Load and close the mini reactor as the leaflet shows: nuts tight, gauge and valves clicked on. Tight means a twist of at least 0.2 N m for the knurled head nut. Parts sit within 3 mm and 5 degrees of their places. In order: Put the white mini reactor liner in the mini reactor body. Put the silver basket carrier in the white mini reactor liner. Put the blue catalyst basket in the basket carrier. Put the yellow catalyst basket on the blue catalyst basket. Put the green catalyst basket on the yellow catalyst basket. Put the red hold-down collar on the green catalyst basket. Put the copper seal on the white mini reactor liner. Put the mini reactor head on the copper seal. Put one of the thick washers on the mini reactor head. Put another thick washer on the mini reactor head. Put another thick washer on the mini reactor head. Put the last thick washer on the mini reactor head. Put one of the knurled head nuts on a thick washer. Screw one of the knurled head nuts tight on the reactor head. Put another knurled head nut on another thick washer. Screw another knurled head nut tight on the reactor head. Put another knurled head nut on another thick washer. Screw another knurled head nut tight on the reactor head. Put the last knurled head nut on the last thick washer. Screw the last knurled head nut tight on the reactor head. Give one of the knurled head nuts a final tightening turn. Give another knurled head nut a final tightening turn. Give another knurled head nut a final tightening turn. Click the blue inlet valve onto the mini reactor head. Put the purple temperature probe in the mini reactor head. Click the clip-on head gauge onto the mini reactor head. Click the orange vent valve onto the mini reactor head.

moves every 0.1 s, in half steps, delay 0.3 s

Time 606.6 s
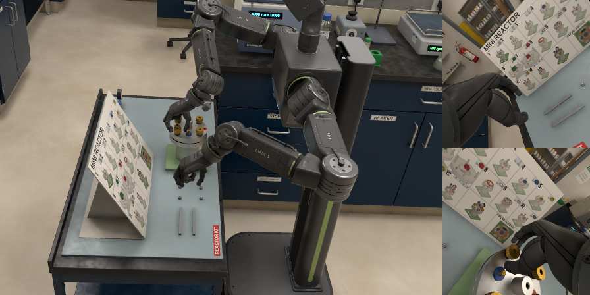C536 R482750620500600500400500498034t512516604i520562605m505562605r491533555l482533550e500673690 L497740538500600500600500505033t512483604i520438606m505438605r492466555l482467550e588702507

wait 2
R500498500500466500500
R502498500500430500500e506494552
R502498500500402500500
R504498504500390500500
R504498504500386500500e515486565
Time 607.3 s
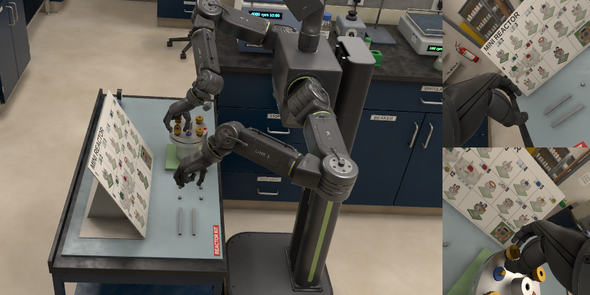C536 R482750620500600500400500490033t512516604i520562605m505562605r491533555l482533550e500673690 L497740538500600500600500505033t512483604i520438606m505438605r492466555l482467550e588702507

R504500504500386500500t501502500i500499500m500498500
R504498502498396498500t501504500i500496500m500496500
R502496502498406498500t500504500m500496500
R500494500496422500500t500504500i500496500m500496500
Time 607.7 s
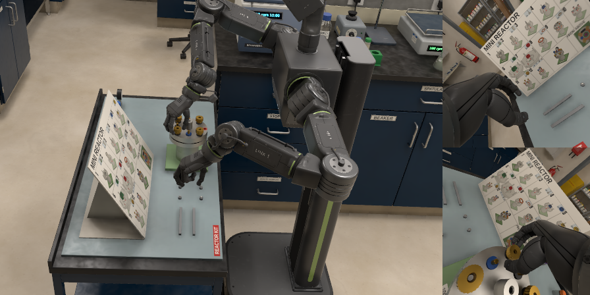C536 R482750620500600502423501437033t512516604i520562605m505562605r491533555l482533550e502672701 L497740538500600500600500505033t512483604i520438606m505438605r492466555l482467550e588702507

R498494500494448503500t500504500i499497500m500501500
Rt500504500i500497500m500501500
Rt500499500i500497500
R500498502500496500500i500497501
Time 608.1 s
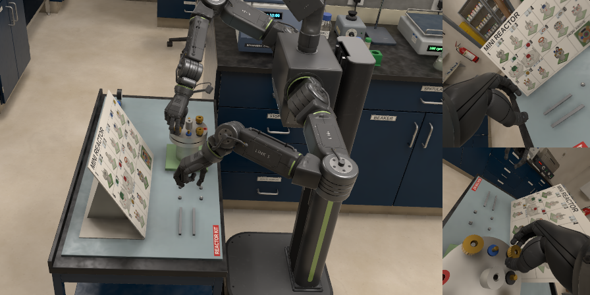C536 R483750620501600502463502407024t513521604i520558605m505558605r491533555l482533550e504667704 L497740538500600500600500505033t512483604i520438606m505438605r492466555l482467550e588702507

Ri500497501
Ri500496500
Ri500494500
Rt500502500i500498500
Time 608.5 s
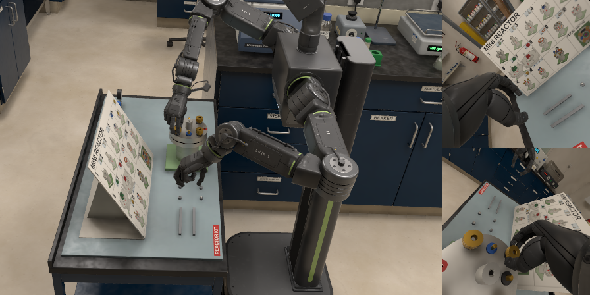C536 R482749620500600500471500404024t513520605i520554606m505559605r491533555l482533550e504667704 L497740538500600500600500505033t512483604i520438606m505438605r492466555l482467550e588702507

Rt500511498i499495498m500496499r500501499l501500499
Rt501516496i498493497m500494498r500500497l501500498
Rt501514496
Rt501516495i498490496m499494498r500500498l501500498
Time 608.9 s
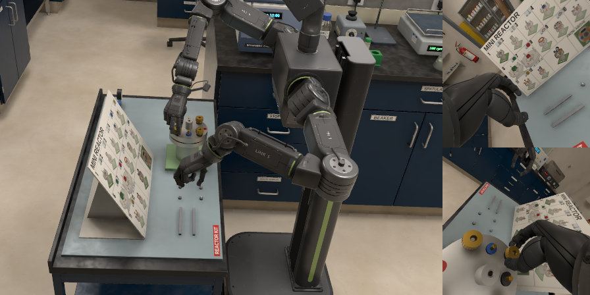C536 R482749620500600500471500404023t513520605i521552606m505559605r491533555l482533550e504667704 L497740538500600500600500505033t512483604i520438606m505438605r492466555l482467550e588702507

R502500502500516500500t502524492i497485495m499491497r500500498l501500498e500498496
R502500502500540500500t503530488i497482493m499488496r500500498e498504500
R502500502500560500500t504534484i497481491m500487494r500500498l500500498
R500498502498572502500t506537481i496479490m500484492r500500498l500500498
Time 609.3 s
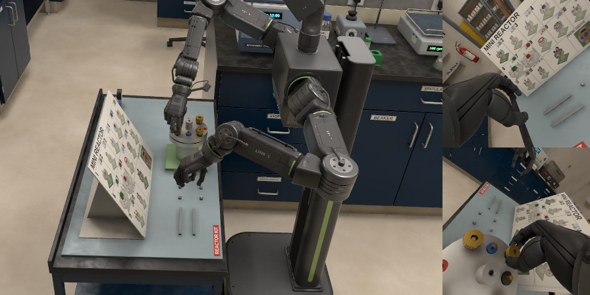C536 R482750620500600500471500404018t513522604i520551605m505555604r491534553l483533547e504667705 L497740538500600500600500505033t512483604i520438606m505438605r492466555l482467550e588702507

R498498500498576502500t508534484i495483492m499485493r500500498
R496496500498576502500t510534483i494485493m498483492r500501498l500501498e488524483
R496496502498560502500t512532485i495486494r500501498
R496496502498538502500t515536481i494485493m499481491
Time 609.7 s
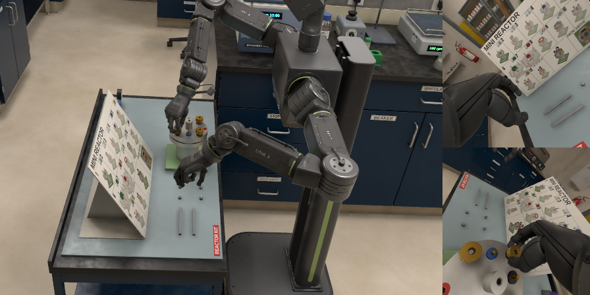C536 R483750620501600501443501418015t508524604i523547604m507556604r492533550l482533545e503669705 L497740538500600500600500505033t512483604i520438606m505438605r492466555l482467550e588702507

Ri493485492r500501499l500501499
Rt517536481i494483491
Rt520536480r500501499
Rt521537480i498484492r500501499l500501500
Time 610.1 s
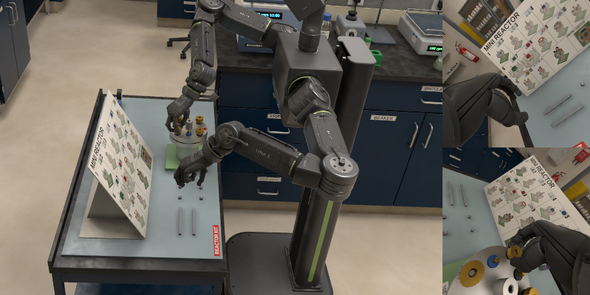C536 R483750620500600500421500438014t503525603i520547605m503556604r492534548l482534543e502672703 L497740538500600500600500505033t512483604i520438606m505438605r492466555l482467550e588702507

Rt514526490i496489495m502488495
Rt501506499i497497499m500497499r500500501l500499500
Rt498499500i498500500m499501500r500499501l500499500
Rt499499500i499501500m499501500
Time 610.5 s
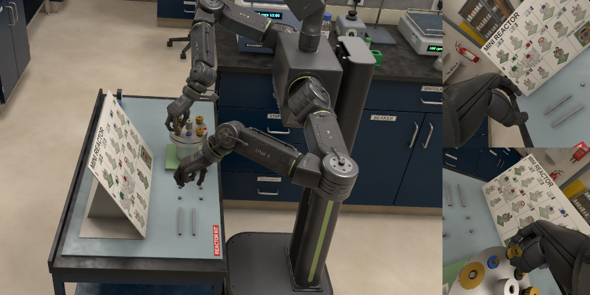C536 R483750620500600500421500439013t505525603i522547604m502555604r492535547l482535543e502672703 L497740538500600500600500505033t512483604i520438606m505438605r492466555l482467550e588702506

Rt500499500i499502500m499502500
Rt500499499i499502499m500503500
Rt503494499i499509499m500507500r500500502l500500501
Rt507492500i500512499m502508500r500499503l501499502
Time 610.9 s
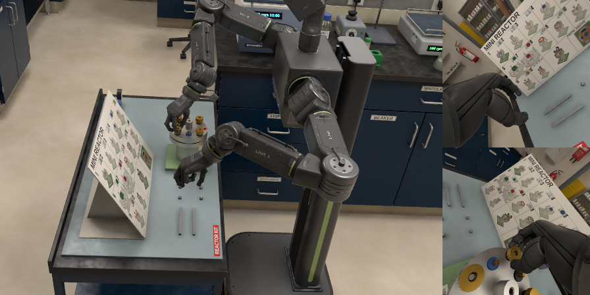C536 R482749619500600500420500440019t502521603i521549605m502557604r492535548l481534543e502672703 L497740538500600500600500505033t512483604i520438606m505438605r492466555l482467550e588702506

Rt508495501i499512500m503505500l501499505
Rt506499502i500505501m503501501
Rt504502501i500500501m502498501r500500502
Rm501497501
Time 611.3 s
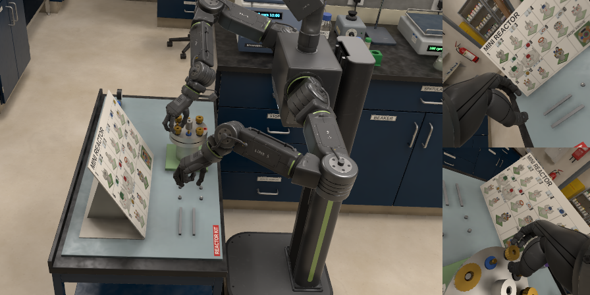C536 R482749620500600500420500440034t507515603i520560604m503564604r492534550l482534544e502672703 L497740538500600500600500505033t512483604i520438606m505438605r492466555l482467550e588702507

Rr500500502l500500501
Rm500499500l500500501
Rr500500502l500500501
Rl500500501
Rr500500502l500500501
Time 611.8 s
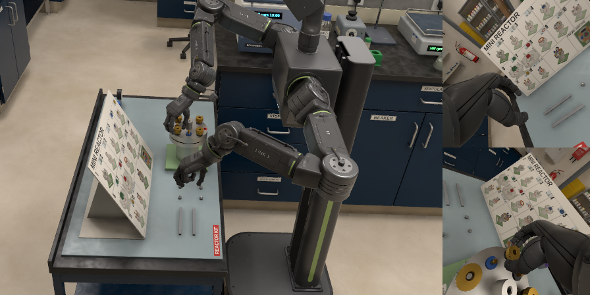C536 R482749620500600500420500440033t512516604i520562605m505562606r492534553l482533548e502672703 L497740538500600500600500505033t512483604i520438606m505438605r492466555l482467550e588702507

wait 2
R504500502500456498500
R506502503502414498500t500502500i500497500m500497500e514470515
R505502506500392498500t500504500i500495500m500494500
R500496502498398500500t500504500i500495500e507486509
R496494498494408503500t500504500i500495500m500499499e493548531
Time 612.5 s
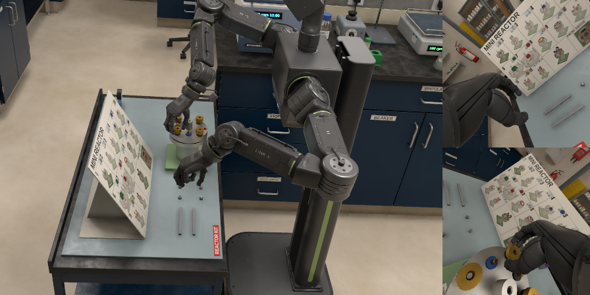C536 R482750620500600500423500436033t512517604i520562605m505562606r492534555l482533550e502672703 L497740538500600500600500505033t512483604i520438606m505438605r492466555l482467550e588702507

R498494498494430503500t500504500i500495500m500500499
R500496504496454500500t500501500i500495500
Rt500499500i500495500
R502498502
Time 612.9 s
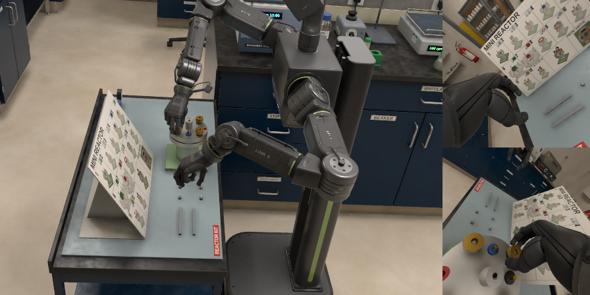C536 R483750620501600502468502405024t512520604i520556605m505558605r492534555l482533550e503669706 L497740538500600500600500505033t512483604i520438606m505438605r492466555l482467550e588702507

Rt500510498i499495498m500496499r500500499
R502500502t501516496i498493497m500494498r500500497l500500498
Rl501500498
Rt500516496i499493498m500496499r500500497
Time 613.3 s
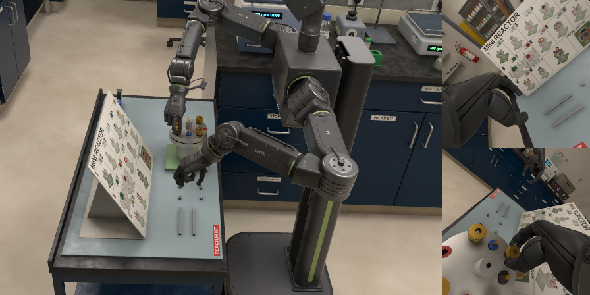C536 R482750620501600500487500401024t513519605i521553606m505559605r492534555l482533550e502677709 L497740538500600500600500505033t512483604i520438606m505438605r492466555l482467550e588702507

Rt500518495i499490497m500495498l501500498
Rt501520493i498489496m500493497r500500498
Rt501523492i498488496m500492497r500500498l500500498
Rt501526490i498487495m499491497r500500498l500500498
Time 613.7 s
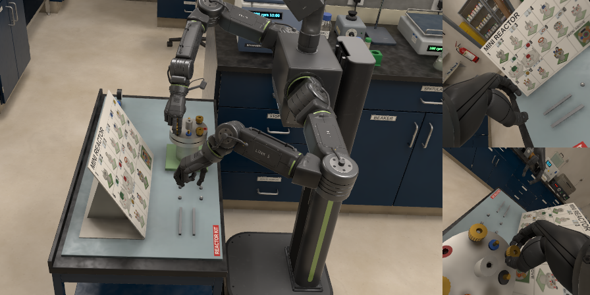C536 R482750620501600500488500401019t514522604i520552605m505555604r492534552l483533548e502677709 L497740538500600500600500505033t512483604i520438606m505438605r492466555l482467550e588702507

R500498502500506500500t503533485i497483493m499487495r500500498
R500498500500526502500t503536481i497481491m499486493l500500498e505470487
R500500500500548502500t503537481i497480491m500485493r499501499e506458481
R502498500500564500500t503538480i495480491m500484492r499501499l500501499e504468483
R500498498498566500500t505537480i493488495m500481491
R496498498498550500500
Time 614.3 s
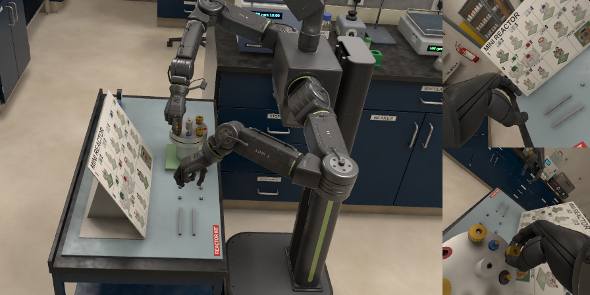C536 R482750620501600501484501401016t514524604i522551605m504554604r492533549l482533544e502676709 L497740538500600500600500505033t512483604i520438606m505438605r492466555l482467550e588702507

R490498501t511536481m497479490r500501499l500501499
Rt512537480i496491496m494479490
hold
hold
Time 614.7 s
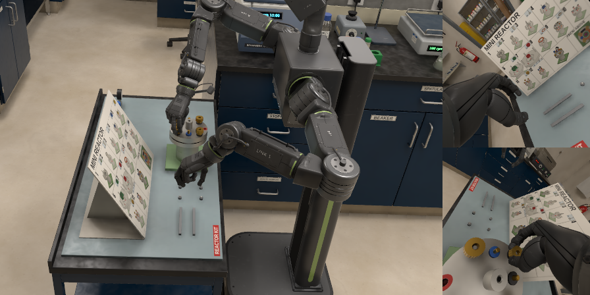C536 R483750620501600501453501412013t508525604i521544603m510556604r491534548l482534543e503672707 L497740538500600500600500505033t512483604i520438606m505438605r492466555l482467550e588702506

R488498503500506502500
R489498505500526502500t513538479r500501500
R489498505500546502500e495508492
R487498505500544502500
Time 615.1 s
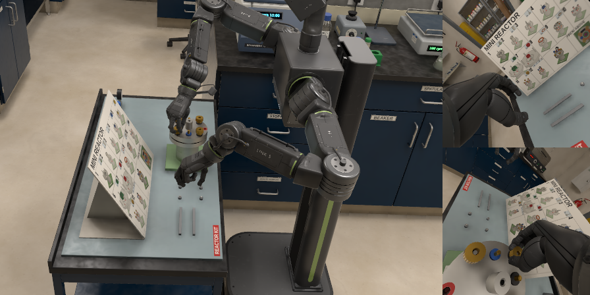C536 R484750620501600500450501414013t508525604i519544603m502556604r492535547l482535543e503673707 L498740538500600500600500505033t512483604i520438606m505438605r492466555l482467550e588702506

Rt502531482i498487493m503479491
R493498513t498519489i498482492
Ri497481491
Rt497518488i496479490m503485493
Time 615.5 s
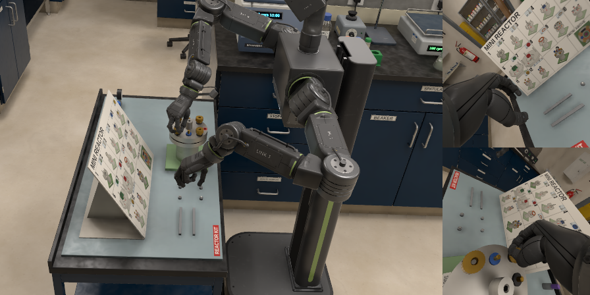C536 R483750618501600500437501423000t520543598i518546604m501553604r492536547l482535543e502674706 L497740537500600500600500505033t512483604i520438606m505438605r492466555l482467550e588702506

Rt496518488i495477489
R503498512500502500500t497514491i496479491m502486493l500500501
Rt493498501i498492497m500496498r500500502l501499503
Rt490478506i500507499m502508501r500497505l501498506
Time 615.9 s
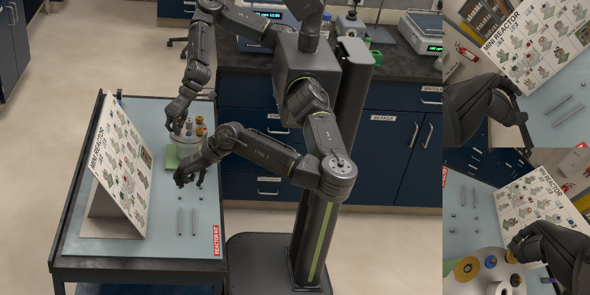C536 R482750619500600500433500426000t522546598i520549606m502549603r492536547l482535543e502674706 L497740538500600500600500505033t512483604i520438606m505438605r492466555l482467550e588702506

Rt490470506i501512499m504513501r500499504l500499503
Rt488465507m502512501l500500502
Rt486460507m501506500r500500502l500500501
Rt484456506m500501500
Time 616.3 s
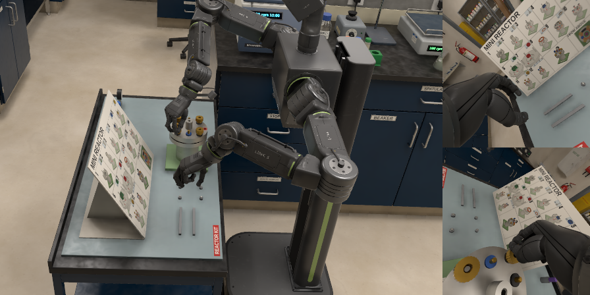C536 R482750619500600500432500426000t522546597i519552606m503552604r492535550l482534546e502674706 L497740538500600500600500505033t512483604i520438606m505438605r492466555l482467550e588702507

Rt482452505r500500502l500500501
Rt480450503r500500502l500500501
Rl500500501
Rt479464497
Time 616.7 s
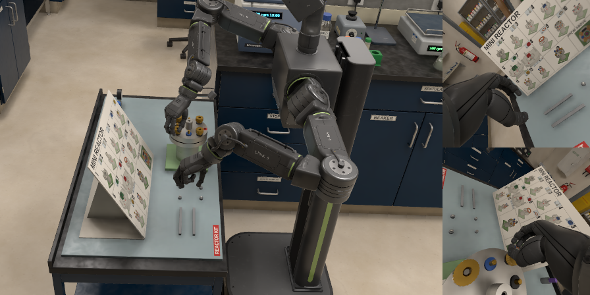C536 R482749618500600500432500427010t522540597i520562605m505563605r492534553l482533548e502674706 L497740537500600500600500505033t512483604i520438606m505438605r492466555l482467550e588702507

Rt497499500r500500501l500500501
Rt496501499
Rt498505499
Rt501506499
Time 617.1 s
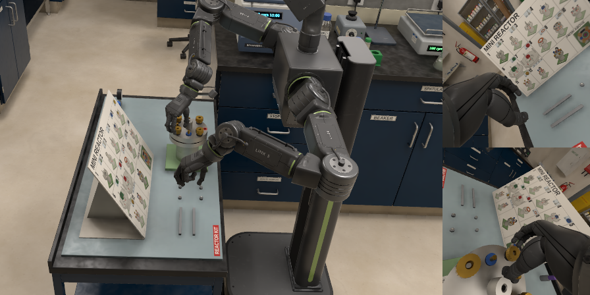C536 R482749620501600500432500427044t511505604i520562605m505562605r492534555l482533549e502674706 L497740539500600500600500505033t512483604i520438606m505438605r492466555l482467550e588702507

Rt502507499
Rt504506500
Rt504505501
hold
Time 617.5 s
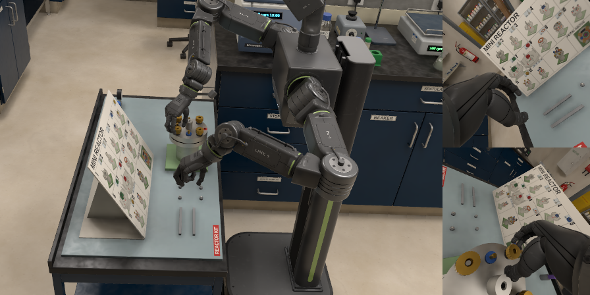C536 R482750621500600500432501427040t508509604i520562605m505562605r492534556l482533550e502674706 L497740539500600500600500505033t512483604i520438606m505438605r492466555l482467550e588702507

hold
hold
hold
R502500502500470500500
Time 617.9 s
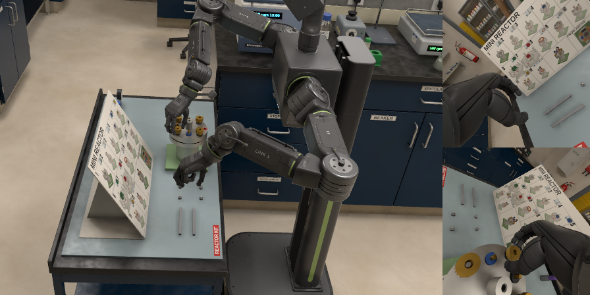C536 R482750620500600500432501427034t512516604i520562605m505562605r492534556l482533550e502674706 L497740538500600500600500505033t512483604i520438606m505438605r492466555l482467550e588702507

R504502504500440500500t500502500i500498500m500498500
R502500504500418500500t500504500i500496500m500496500
R500498504498414500500t500504500i500496500m500496500e502508514
R498494502496434502500t500504500i500496500m500496500
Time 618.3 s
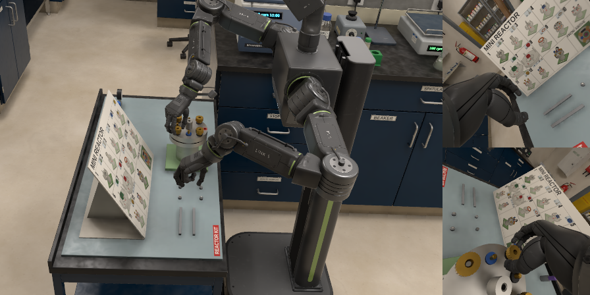C536 R482750620500600501434501425033t512516604i520562605m505562605r492534556l482533550e502674706 L497740538500600500600500505033t512483604i520438606m505438605r492466555l482467550e588702507

Rt500504500i500496500m500496500
Rt500504500i500496500m500496500
Rt500499500i500496500m500496500
R504500500500498500500i500495500m500501500
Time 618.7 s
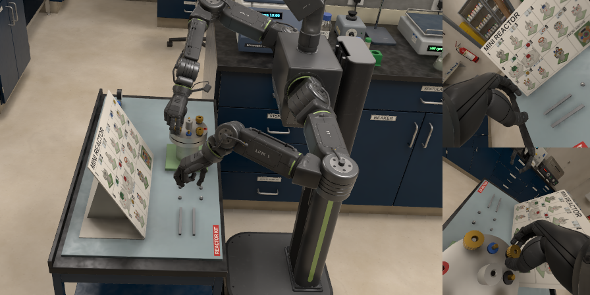C536 R482750620500600501472501404025t512520604i520558605m505558605r492534556l482533550e503673708 L497740538500600500600500505033t512483604i520438606m505438605r492466555l482467550e588702507

Rt500505499i499499500m500498499
R502500502t501518495i499495498m500493497r500500498l501500499
Rt502525492i498492497m500490496l501500498
Rt502522493r500500497
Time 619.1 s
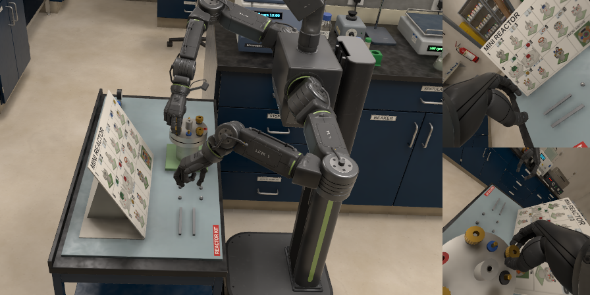C536 R482750620500600500479500402022t513520605i520553605m505555605r492534556l482533550e502675709 L497740538500600500600500505033t512483604i520438606m505438605r492466555l482467550e588702507

Rt501521493m499490496l500500498
Rt501523492i499490497m499489496r500500498l500500498
Rt502526490i499489496m499488495r500500498
R500498502500510500500t502529488i498488495m500487494r500500498l500500498
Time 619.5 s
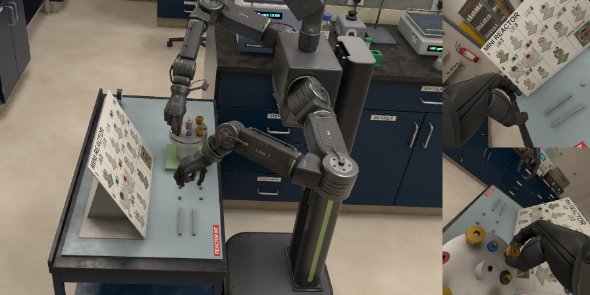C536 R482750620500600500479500402018t513523604i520553605m505554605r492534553l482533548e502675709 L497740538500600500600500505033t512483604i520438606m505438605r492466555l482467550e588702507

R502498502500532500500r500500498
R502498502500554500500r500500498l500501498
R502498502500568500500r500500498
R500498502498564500500
R498498502498544500500t507528488i498489496m498484493r500501499l500501499
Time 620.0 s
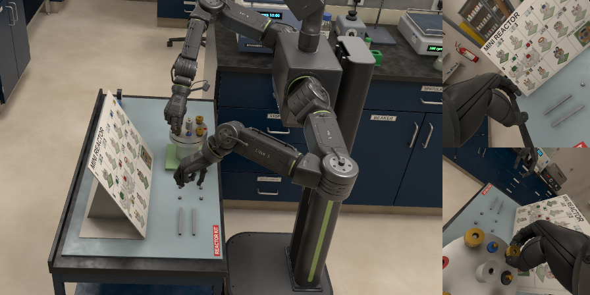C536 R482750620500600500471500404017t512523604i520552605m506554605r492534550l482533545e503673708 L497740538500600500600500505033t512483604i520438606m505438605r492466555l482467550e588702507

hold
R496498502t511528489i498491497r500501499
Rt512528488l500500499
hold
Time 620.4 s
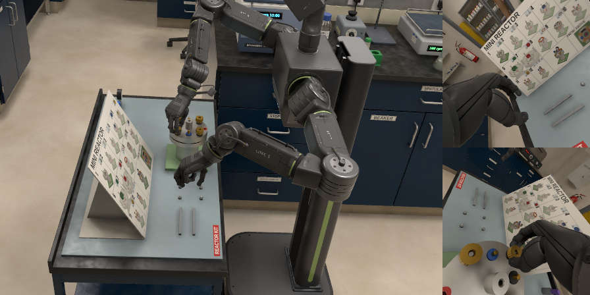C536 R483750620500600500443500418017t507524604i520551604m506556605r492534548l482535544e503672707 L497740538500600500600500505033t512483604i520438606m505438605r492466555l482467550e588702507

R496498504500504500500t513532486i498489496m498482492r499501499
R496498504500524500500t514537481i498486494m498479490
R496498502500544500500t514538479m499478489
R496496502500544502500t514538479i497486494e495508487
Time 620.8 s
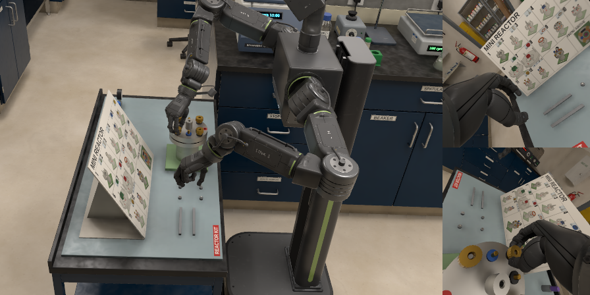C536 R483750620500600500442500419017t507524604i520551604m506556605r492535547l482535543e503672707 L497740538500600500600500505033t512483604i520438606m505438605r492466555l482467550e588702506

Rt515538479
Ri496485494m503482491
hold
hold
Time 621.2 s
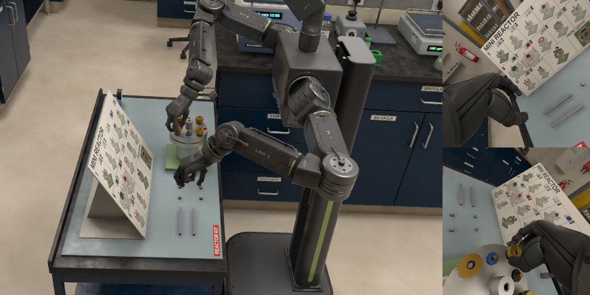C536 R483750620500600500428500430014t507525604i521550604m500553604r491536547l481535543e502674706 L497740538500600500600500505033t512483604i520438606m505438605r492466555l482467550e588702506

hold
R496498502500526500500t517538478i496484492
R496498502500546500500
R496498502500546500500
Rm503481490
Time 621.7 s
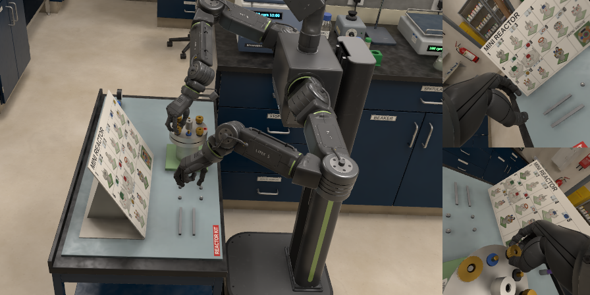C536 R483750620500600500426500432015t507525604i521550605m501554605r491536547l481535543e502674705 L497740538500600500600500505033t512483604i520438606m505438605r492466555l482467550e588702507

hold
Rt521538478m502479489
hold
hold
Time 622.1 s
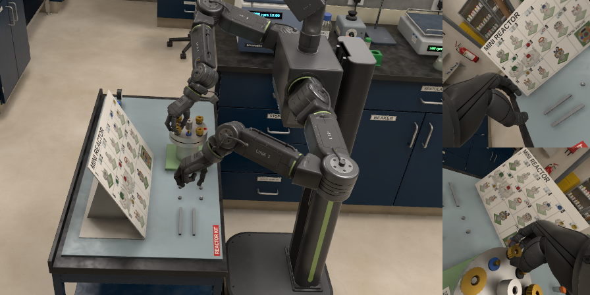C536 R483750620500600500415500448014t504525603i521549604m502555605r491536547l481535543e501675702 L497740538500600500600500505033t512483604i520438606m505438605r492466555l482467550e588702506

R496496504500526500500e498494480
R496496504500546500500i495485493m499478488
R496496504500546500500
hold
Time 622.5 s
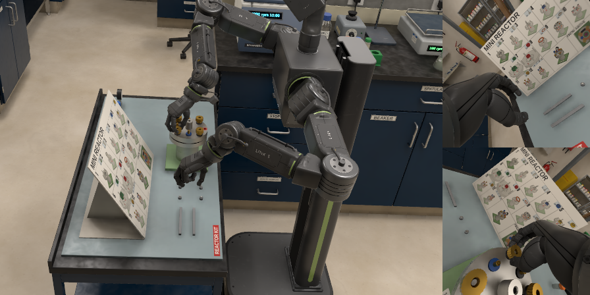C536 R483750620500600500414500449015t505525603i522549604m506555605r491536547l481535543e501675702 L497740538500600500600500505033t512483604i520438606m505438605r492466555l482467550e588702506

hold
Ri498487494m503479489
hold
Rm501478488
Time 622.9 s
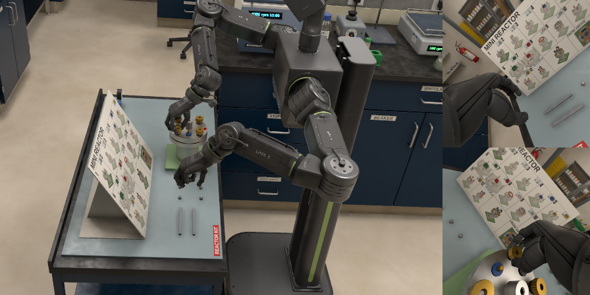C536 R483750619500600500406500466014t501525603i519548604m501555605r491536547l481535543e500675698 L497740537500600500600500505033t512483604i520438606m505438605r492466555l482467550e588702506

Rt513521493i498493497m497486494
Rt499500500i498500500m496499500
Rt499499500i498501500m498500500
Rt500498500i499502500m499501500
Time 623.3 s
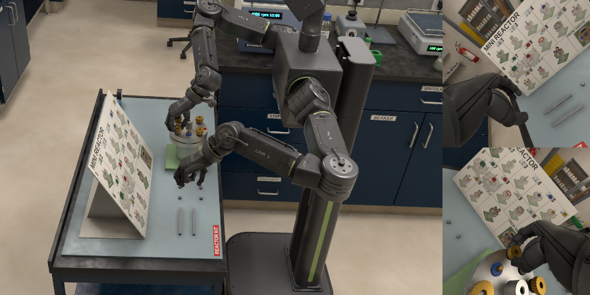C536 R482750619500600500405499468014t503525603i521548604m507556605r491536547l481535543e500675698 L497740538500600500600500505033t512483604i520438606m505438605r492466555l482467550e588702506

Rt501499500i499502500m500502500
Rt501499499i499501499m500503500
Rt505492500i500509500m500508500r500500502l500499503
R504500502t508493501i499511500m501506500r500499503
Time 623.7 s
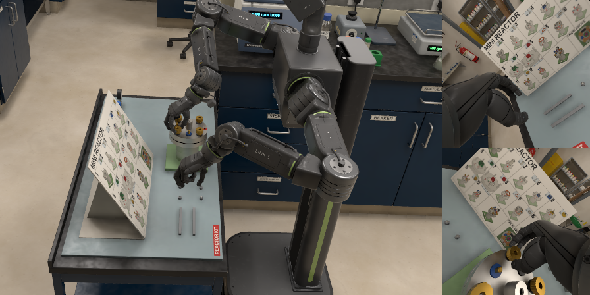C536 R482750620499600500405499469019t501522603i521551605m504557605r491536547l481535543e500675698 L497740538500600500600500505033t512483604i520438606m505438605r492466555l482467550e588702506

Rt508496502i499510501m501503500r500498506l501498505
Rt506499501i499503501m501498500l500500503
Rm501498500r500500503l500500502
Rt502501500i500498500r500500502l500500501
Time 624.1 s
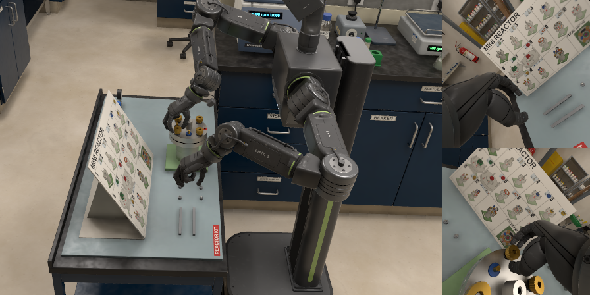C536 R482750620500600500405500469032t506517603i520559605m504564605r491535549l481534545e500675698 L497740538500600500600500505033t512483604i520438606m505438605r492466555l482467550e588702507

Rl501500501
Rr500500502
Rl500500501
hold
hold
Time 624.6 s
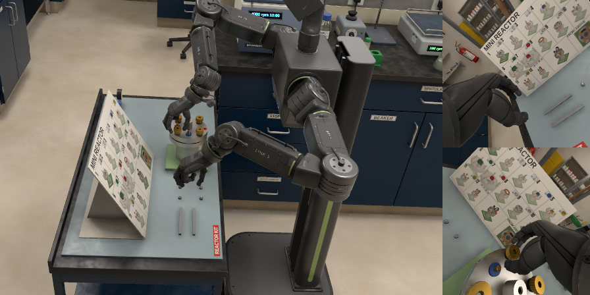C536 R482750620500600500405500469033t512517604i520562605m505562605r491534555l482534549e500675697 L497740538500600500600500505033t512483604i520438606m505438605r492466555l482467550e588702507

R502478502l501500501
R504460502500496500500t501499500i500501500m500501500
R512456503500482500500
R521464504500468500500l500499500e513474529
R529474505500456500500e514480533
R533480504500452500500e512484535
